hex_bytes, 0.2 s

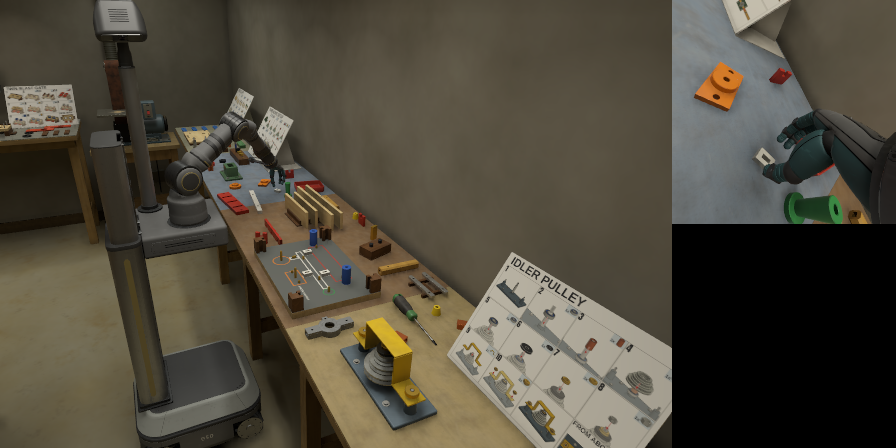R -262 721 1998, 0 100 0, 56 0 83, 34, tips 12 16 105, 18 62 105, 3 63 106. Base. Camera 765, 1 42 91, 100 -2 0

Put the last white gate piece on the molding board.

808809826800800800919800800800800800800800800800800800800
